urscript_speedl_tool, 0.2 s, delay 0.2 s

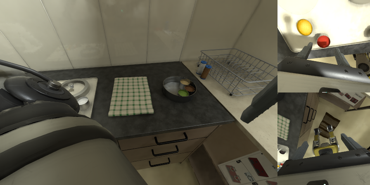R 203 125 46, 0 100 0, 70 0 -72, 110. L -542 337 256, 0 100 0, 98 0 -22, 73. Base. Head 46 43. Camera 1305, 0 68 73, 100 0 0

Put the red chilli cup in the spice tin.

speedl(in_tool([0.000, 0.000, 0.000, 0.00, 0.00, 0.00]), a=5) # right
rq_move(0) # right
speedl(in_tool([-0.005, 0.001, 0.037, 0.00, 0.00, 0.00]), a=5) # left
rq_move(86) # left
set_base([0.000, 0.000, 0.00])
set_head([0.00, 0.00])
